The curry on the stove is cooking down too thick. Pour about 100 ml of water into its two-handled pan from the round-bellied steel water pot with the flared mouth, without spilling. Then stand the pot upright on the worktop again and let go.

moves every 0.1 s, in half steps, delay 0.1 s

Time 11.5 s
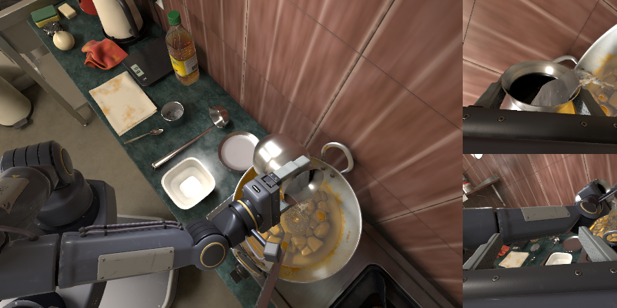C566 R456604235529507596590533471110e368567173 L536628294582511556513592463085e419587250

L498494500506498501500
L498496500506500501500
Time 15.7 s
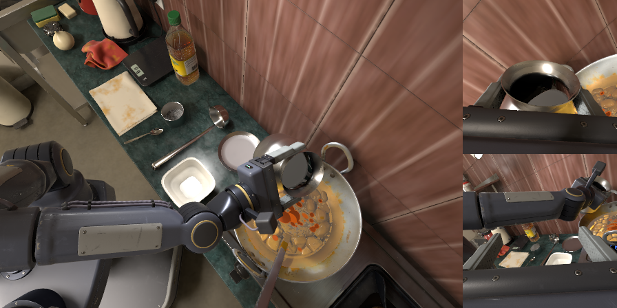C566 R456604234529507596590533471110e368567173 L534622297584519551525570433085e415579257

L461452558471500489500
L452458571471498487500
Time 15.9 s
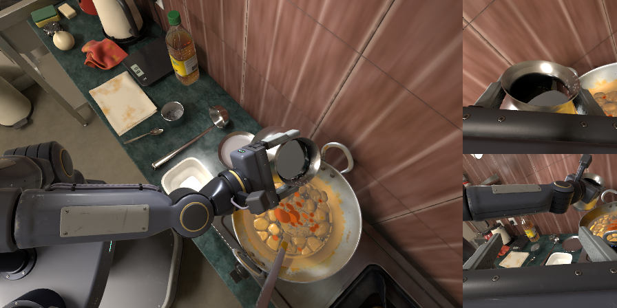C566 R456604234529507596590533471110e368567173 L531617302585521548527561425085e411575262

L445472581471496487500e455464556
L439484586469496487500
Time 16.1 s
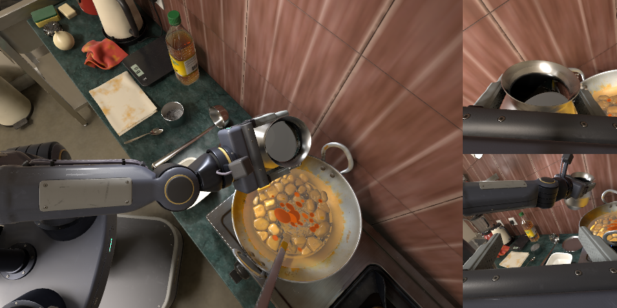C566 R456604235528507596590533471110e368567173 L526613310586522546530550419085e406571267

L438492590469494487500
L440494588469490487500
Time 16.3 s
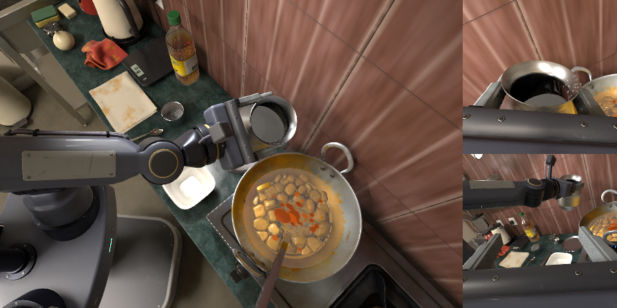C566 R456604234528507596590533471110e368567173 L521612317586524545533542415085e401566275

L442498588469486487500
L443502585470486485500
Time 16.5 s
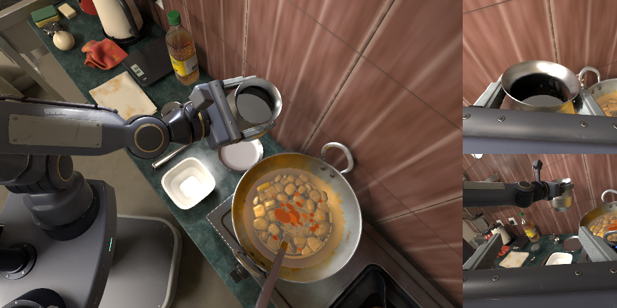C566 R456604235528507596590533471110e368567173 L513612328586525545539526412085e395562288

L442506590474484484500
L446510587479484486500e466500565
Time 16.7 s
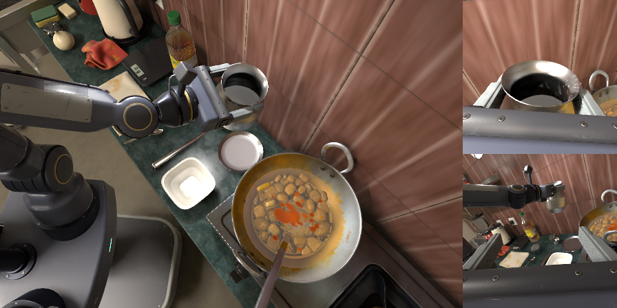C566 R456604235528507596590533471110e369567173 L507613338585526547545514412085e390561300

L444512587485482487500e475502534
L444514589491480489500e482502518
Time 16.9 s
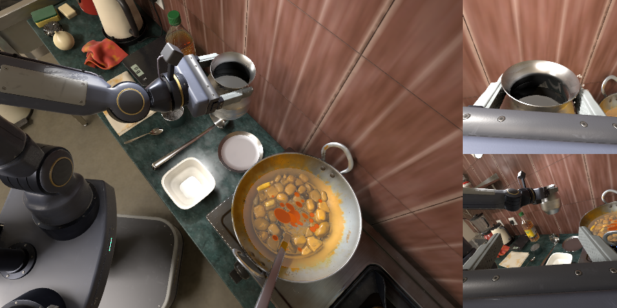C566 R456604235528507596590533471110e369567173 L502615348583525550550505414085e386561308

L444516593497480492500e491502515
L444522593502480496500e498502518
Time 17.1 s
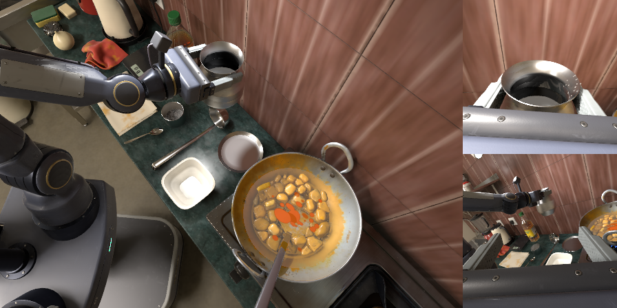C566 R456604235529507596590533471110e369567173 L496617357580524555557501418085e384561311

L446528591504482496500e505502530
L448538591504482496500e514506539
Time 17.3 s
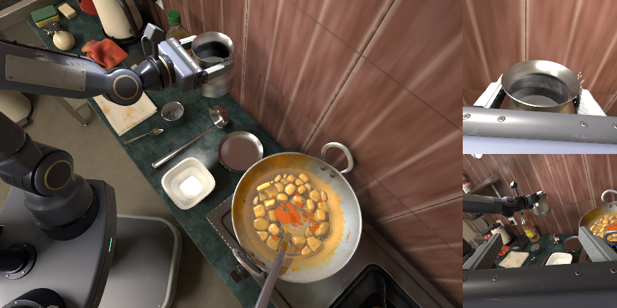C566 R456604235529507596590533471110e369567173 L490620368576522561563501422085e384561313

L455546584504484496500
L457558582504484496500
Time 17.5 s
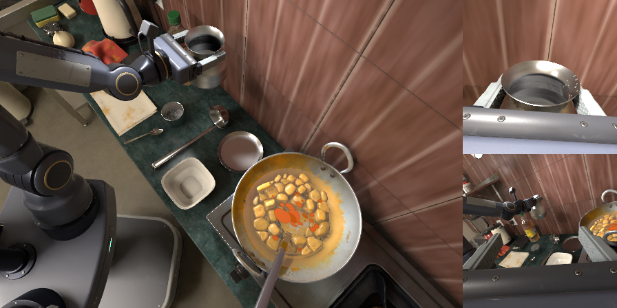C566 R456604235529507596590533471110e369567173 L485624377572520566567501426085e385562317

L464568573504488496500
L470578567504490496500
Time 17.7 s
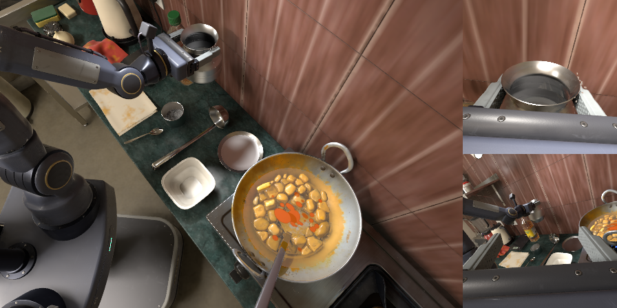C566 R456604235529507596590533471110e369567173 L481631386569518570571501430085e388563325

L479586554502492498500
L482594546502496498500
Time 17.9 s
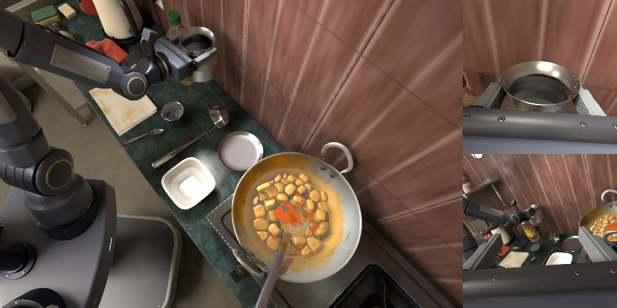C566 R456604235529507596590533471110e369567173 L479641393567516572573501432085e392567335

L489594535502498498500
L492596527502498498500
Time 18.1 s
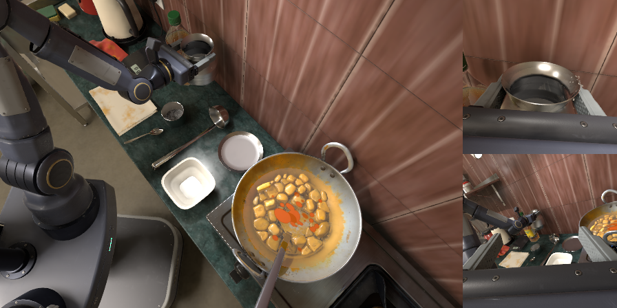C566 R456604235529507596590533471110e368567173 L477651398566516573574500433085e396574347

L498590518e524584588
L497586512e519584577
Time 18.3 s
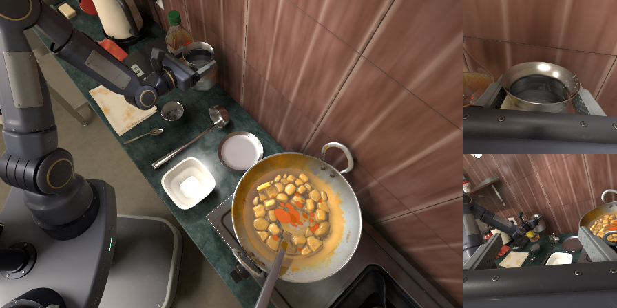C566 R456604235529507596590533471110e368567173 L477662401566515574574501433085e399582358

L499572506e517572557
L498562502e518560543
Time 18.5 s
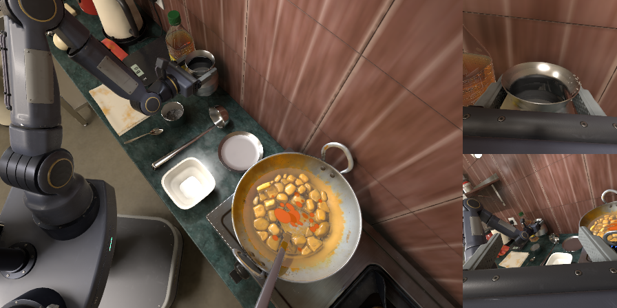C566 R456604235529507596590533471110e368567173 L477671402566515574575501433085e402592367

L498550500
L498534498
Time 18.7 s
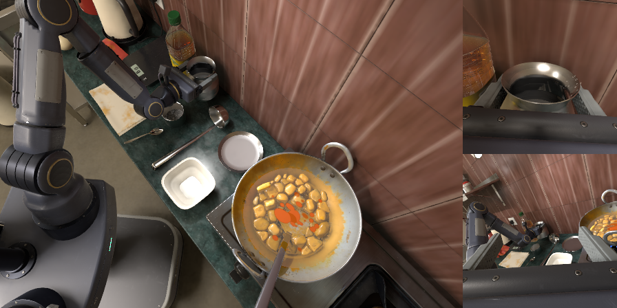C566 R456604235529507596590533471110e369567173 L477678402566515574574501433085e404599372

L498522498
L498510498
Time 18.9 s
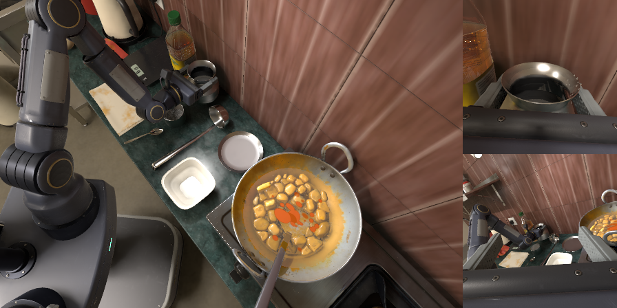C566 R456604235529507596590533471110e369567173 L477682402566514574575501433084e405603375

L498508498498500500490
L498508500
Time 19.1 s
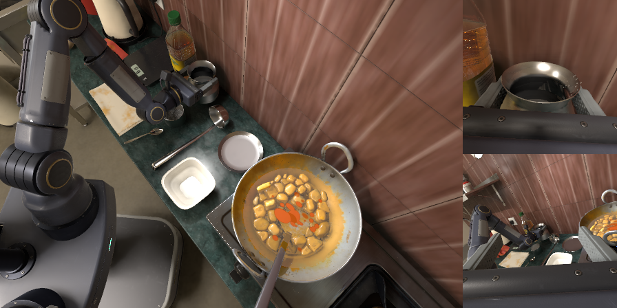C566 R456604235529507596590533471110e369566173 L477682402566513574574501433084e405605375

hold
hold
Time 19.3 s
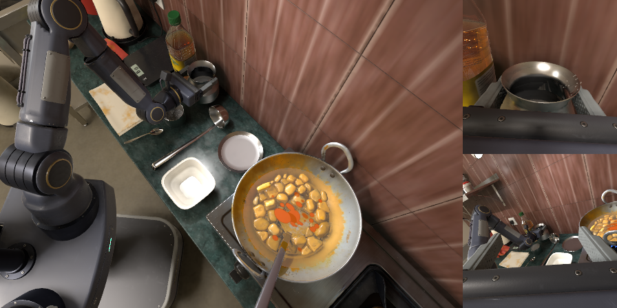C566 R456604235529507596590533471110e369566173 L477682402566513574574500433084e405605375

hold
hold
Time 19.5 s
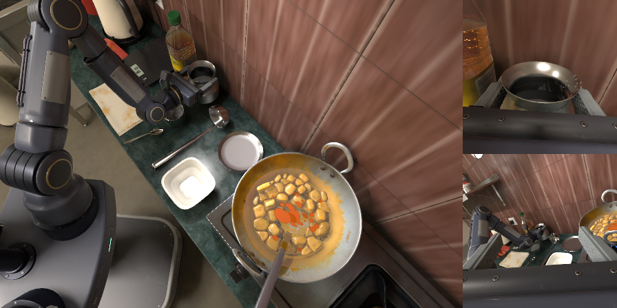C566 R456604235529507596590533471110e369567173 L477682402566513574574500433084e405605375

L500510500496500502526
hold
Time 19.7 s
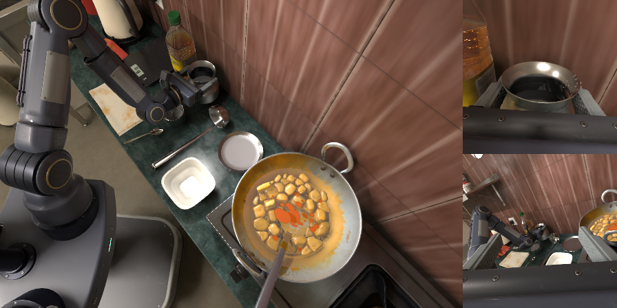C566 R456604235529507596590533471110e369567173 L477682402566513574574500433084e405605375

hold
hold
